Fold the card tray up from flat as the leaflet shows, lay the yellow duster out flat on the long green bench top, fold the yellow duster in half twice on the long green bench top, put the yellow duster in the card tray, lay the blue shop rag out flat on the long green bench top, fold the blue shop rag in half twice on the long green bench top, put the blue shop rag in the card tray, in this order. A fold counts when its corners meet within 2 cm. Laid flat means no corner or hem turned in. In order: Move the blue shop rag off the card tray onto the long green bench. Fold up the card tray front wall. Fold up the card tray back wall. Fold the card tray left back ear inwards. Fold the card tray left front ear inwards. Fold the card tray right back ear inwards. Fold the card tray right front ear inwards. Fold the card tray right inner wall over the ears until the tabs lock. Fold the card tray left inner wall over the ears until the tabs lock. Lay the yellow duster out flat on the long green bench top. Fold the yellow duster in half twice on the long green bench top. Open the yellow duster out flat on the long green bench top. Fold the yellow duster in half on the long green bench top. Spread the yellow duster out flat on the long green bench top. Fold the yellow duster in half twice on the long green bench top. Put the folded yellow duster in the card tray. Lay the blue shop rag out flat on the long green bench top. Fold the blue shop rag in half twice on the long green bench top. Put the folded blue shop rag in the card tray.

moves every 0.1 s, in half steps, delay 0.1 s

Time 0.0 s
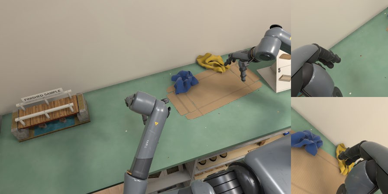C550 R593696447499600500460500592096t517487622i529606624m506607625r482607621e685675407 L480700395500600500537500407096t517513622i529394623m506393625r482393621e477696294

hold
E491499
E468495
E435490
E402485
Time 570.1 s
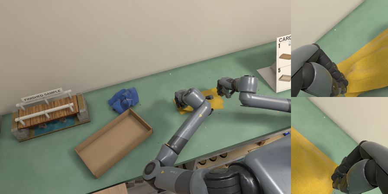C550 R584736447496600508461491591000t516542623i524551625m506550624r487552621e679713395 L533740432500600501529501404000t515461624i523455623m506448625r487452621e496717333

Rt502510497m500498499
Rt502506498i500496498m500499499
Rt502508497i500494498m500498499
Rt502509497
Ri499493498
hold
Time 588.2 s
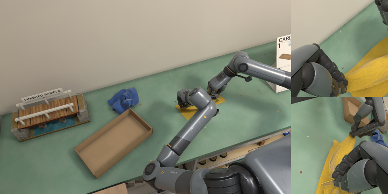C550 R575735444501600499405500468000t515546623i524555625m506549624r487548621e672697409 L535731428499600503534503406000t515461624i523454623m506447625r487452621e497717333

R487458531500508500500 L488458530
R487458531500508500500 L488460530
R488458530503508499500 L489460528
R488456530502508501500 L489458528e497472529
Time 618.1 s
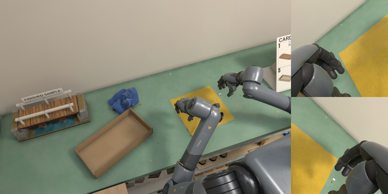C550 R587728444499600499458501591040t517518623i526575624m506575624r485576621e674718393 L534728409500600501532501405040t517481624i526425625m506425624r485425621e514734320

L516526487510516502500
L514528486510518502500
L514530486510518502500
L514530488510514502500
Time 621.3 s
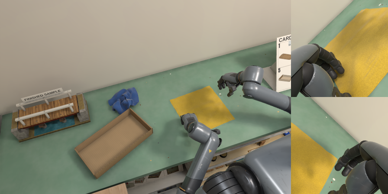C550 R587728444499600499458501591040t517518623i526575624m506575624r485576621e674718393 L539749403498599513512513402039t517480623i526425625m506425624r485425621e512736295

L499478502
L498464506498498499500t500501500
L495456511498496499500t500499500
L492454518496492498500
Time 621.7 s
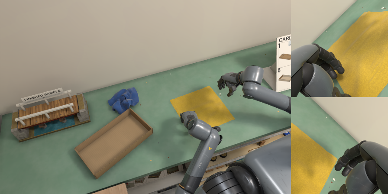C550 R587728443500600499458501591040t517518623i526575624m506575624r485576621e674718393 L538743404498599512513512402042t517483624i526425625m506425624r485425621e512736297

L486456522493488497500t500499500
L484460528490486498500
L483464530488484497500
L486468529490484498500
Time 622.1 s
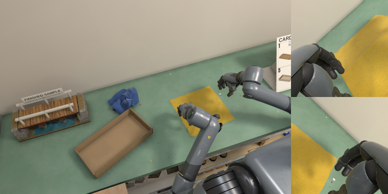C550 R587728443500600499458501591040t517518623i526575624m506575624r485576621e674718393 L536734409499600507522507403041t517482624i526425625m506425624r485425621e513736309

L487472527492486499500
L487478521492490499500
L491484516494492498500
L494492508
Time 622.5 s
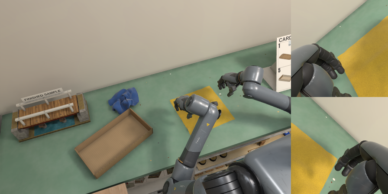C550 R587728444500600499458501591040t517518623i526575624m506575624r485576621e674718393 L533729414500600500531500405041t517482624i526425625m506425624r485425621e514734322

hold
hold
hold
hold
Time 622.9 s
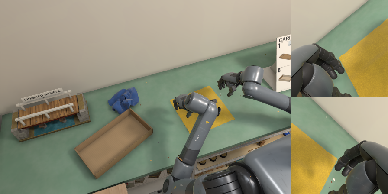C550 R587728443500600499458501591040t517518623i526575624m506575624r485576621e674718393 L532728415501600500532499405041t517482624i526425625m506425624r485425621e514733324

hold
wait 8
R494510500 L501508507
R487524501 L501520518500498500500
R480536500500502500500 L504532528
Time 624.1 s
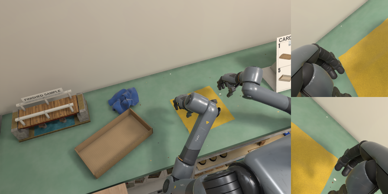C550 R586729443500600499458501591040t517518623i526575624m506575624r485576621e673718393 L533730416501600500533499405041t517482624i526425625m506425624r485425621e514733324

R476544501 L503540534502498501500
R476548501500502500500 L503544534502498501500
R478550500 L505546530502498501500
R486548498502502501500 L504546521502498501500
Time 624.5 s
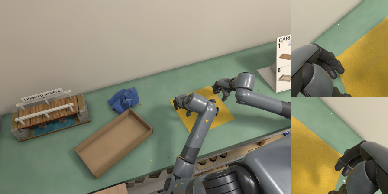C550 R581739444500600499459501591040t517518623i526575624m506575624r485576621e671721392 L533738423500600500534500406041t517482624i526425625m506425624r485425621e515733325

R492544499 L502544512
R498534499 L501536503
R500524500 L500526500
R500514500 L500512500
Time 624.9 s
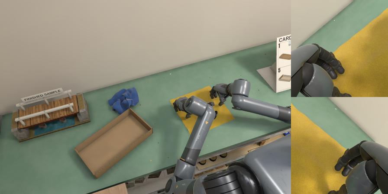C550 R580747444500600500460500591040t517518623i526575624m506575624r485576621e670723389 L534747425500600500535500406041t517482624i526425625m506425624r485425621e517734324

L500504500
hold
hold
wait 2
R500504500 L500504500
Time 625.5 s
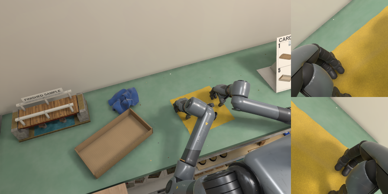C550 R580748444500600500460500591040t517518623i526575624m506575624r485576621e670724389 L534748425500600501535501406041t517482624i526425625m506425624r485425621e517735323

R500512500 L500512500
R500518500 L500518500
R500516500 L500516500
R500516500 L501516498t500499500
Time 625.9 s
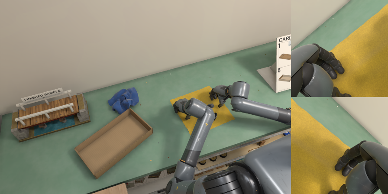C550 R579750444499600500460500591040t517518623i526575624m506575624r485576621e670724388 L534750425500600501535501406041t517482624i526425625m506425624r485425621e517735322

R500514500 L500514500
R501512503 L499512502
R501510503t501499501 L499510502
Rm500501501
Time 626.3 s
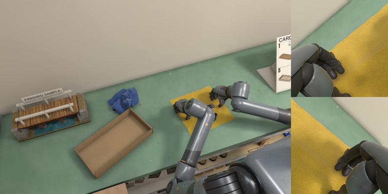C550 R579750444499600500460500591039t516519623i526575624m506575624r485576621e670724388 L534750425500600501535501406040t517481623i526425625m506425624r485425621e517735322

Ri500500501
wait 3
Rt501498500 Lt500501500
Ri500500499
L499510502498500499500
R500508500 L499508502
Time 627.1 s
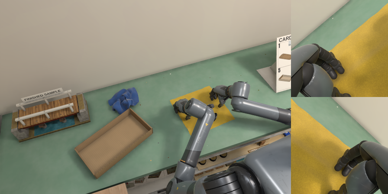C550 R580750444499600500459500591039t517519624i526575625m506575625r485576621e670724388 L534750425500600500535500406040t517481623i526425625m506425624r485425621e517735322

hold
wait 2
Rt500504500i500496500m500495500r500495500 Lt500496500i500504500m500504500r500506500
Rt500505500i499491501 Lt500495500
Ri500496501m500495500r500495500 Li500504500m500504500
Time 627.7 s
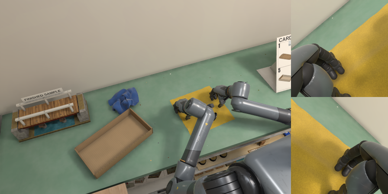C550 R580750444499600500460500591037t517519624i526573624m506573625r485573621e670724388 L534750425500600500535500406038t516481623i526427625m506427624r485428621e517735323

R501510503t500505500i500496500m500495500r500495500 Lt500495500i500504500m500504500r500504500
R501510503t500504500i500497500m500496500r500495500 L497510501i500504500m500504500
Rt500504500 Lt501495500i500504500m500504500
Rt500505500 Lt501495500
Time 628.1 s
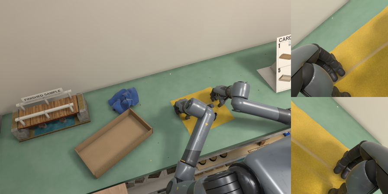C550 R580750443499600500460500591028t517523624i525567625m506567625r486567621e670724388 L534750425501600500535500406030t516479624i525432624m506432624r486433621e517735323

Rt500506499i500496499m500498500r500495500 Lt500494500i500502500
Rt501512497i499493498m500496499r501494500 Lt500495499r500504500
Rt501515496i499491497m500495498r501494500 Lt501489498i500505499m500502500r501506500
Rt501510498i500494499m500496499 Lt502483496i499508498m500504499
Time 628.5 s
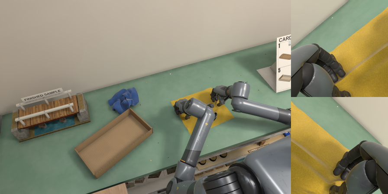C550 R580750443499600500460500591015t517531622i525562624m506564624r486562621e671724388 L534750425501600500535499406026t516476624i525434624m506434624r486435621e517735323

R499506502t500502500i500498500m500499500r500498500 L499508502t502485496i499508498m500504499
Rt500497501i500501501m500500501r500498500 Lt501490497m500504499r500502500
Rt500496502m500500501r500498500 Lt500498500i500502500m500502500r500502500
Rt500495501i500502501r500498500 Lt499503502i500500501m500500501r500502500
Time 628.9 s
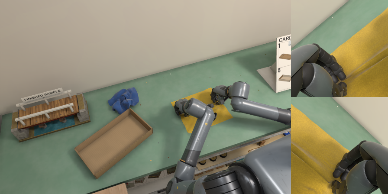C550 R579750444499600500460500591007t517536621i525558623m506561623r486559621e671724388 L534750425500600500535500406004t518461620i525441623m506439623r486439621e517735322

Rt500496501r500498500 Lt499505502i500499501r500503500
Rr500498500 Lt499505502m500500501
Rt500497501 Lr500503500
Rt499497501m500500501 Lt500503501
Ri500502501 Lt500504501
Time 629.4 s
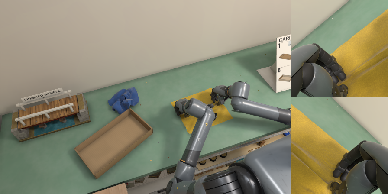C550 R579750444499600500460500591010t517534622i525559624m506561624r487556621e671724388 L534750425500600500535500406008t517465622i525441623m506440624r487444621e517735322

Rt499497501 Li500499501
Rt500501500i500499500m500499500 Lt500501500i500500501m500501500
Rt501506499i500496499m500498499r500499500 L500508500t500495499i500503500m500502500
Rt501512497i499493498m500496499 Lt501488497i499506498m500504499r500501500
Rt501512497i499493498 Li500506498m500504499
R500508500m500497499r500499500 Lt501491497i500505498r500502500
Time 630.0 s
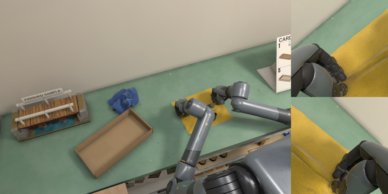C550 R579750444499600500460500591001t517539621i524555623m506558623r487555621e671724388 L534750425500600500535500406002t517461621i524444623m506442623r487444621e517735322

Rt501508498i500495499m500497500r500498500 L499508497i500505498m500503499
Rt501508497
Ri500494498m500497499r500498500 L498510499
R502510501t501509497i499493498m500497499r500498500 Lm500502500
Rm500497499
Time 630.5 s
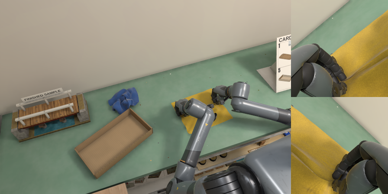C550 R579750444499600500460499591000t517539622i524555623m506556623r487552621e671724388 L534750425500600501535501406000t517460621i524444623m506443623r487446621e517735322

hold
Rt501510497 Li499506499
Rm500497499r500499500 Lt501492498
Lr500501500
R500508500t501511496 L500510500t501491497i499506498m500503499
Ri499493497 Lt501490497i499507498r500502500
hold
Lm500503499
R501510503
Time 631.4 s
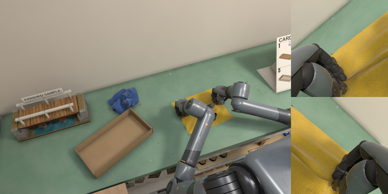C550 R579750443499600500460499591000t517539622i524555624m506555624r487551621e671724388 L534750425500600501535501406000t517461622i524444624m506444624r487448621e517735322

Li499507497m500504499
Rm500497499 Lr500501500
hold
R500506500 L500506500
R500496500 L498498499i499508498
R502484501 L498484499
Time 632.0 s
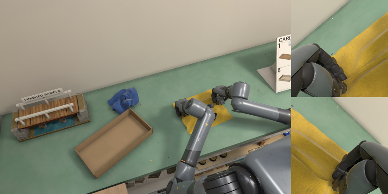C550 R579750443499600500460500591000t517539622i524555624m506555624r487551621e671724388 L534750425500600500535500406000t517460622i524444624m506445624r487449621e517735322

R502470501 L500470500t501490497
R500460500 L503460499i499508497m500503499r500501500
R501460498m500497499 L501460498
R501460498 L501462498t502489496i499509497m500504499
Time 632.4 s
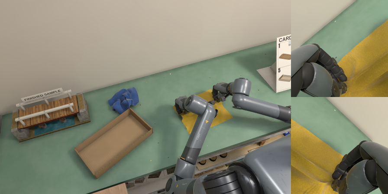C550 R580744444499600500460500591000t517539622i524555624m506555624r487551621e670723389 L534743425500600500535500406000t517460622i524445624m506445624r487449621e517734325

R501460498 L501462498
R501462498 L501460498r500501500
R502462496 L501460498t502488496
R502460496m500498499 L502460496
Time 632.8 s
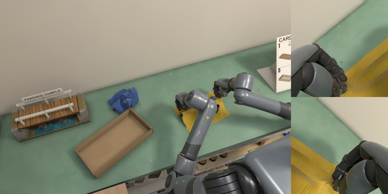C550 R580735443499600500460500592000t517540622i524555624m506553623r487551621e669722392 L534735425500600500535500406000t517460622i524445625m506446624r487450621e517733328

R502460494i499492498r500499500 L502462494m500504498
R503462493 L504462491
R505464487 L505462487i499510496r500501500
R506466481t502510497 L507466483
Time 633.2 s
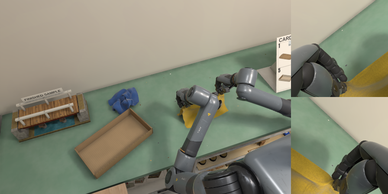C550 R581727442499600500460500592000t516541621i524554624m506553623r487550621e667720394 L535727423501600500535500406000t517460622i524445625m506446624r487451621e517731332

R509470478m500498500 L509468478
R509474478i499491497r500499500 L510472476
R509476478t502509497e504492506 L509476478
R508480482i499490496m500498499 L508480482
